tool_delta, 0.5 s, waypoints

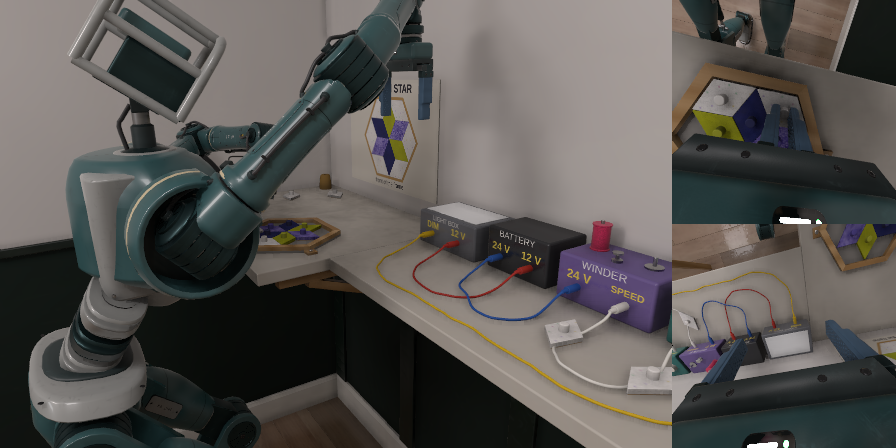R 127 75 969, 0 100 0, -49 0 87, 110. L -210 340 1131, -18 98 -10, -47 0 88, 13. Base. Camera 373, -1 29 96, 100 3 0

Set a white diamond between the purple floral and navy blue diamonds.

R500500500 L499500504500500500514 B500500500
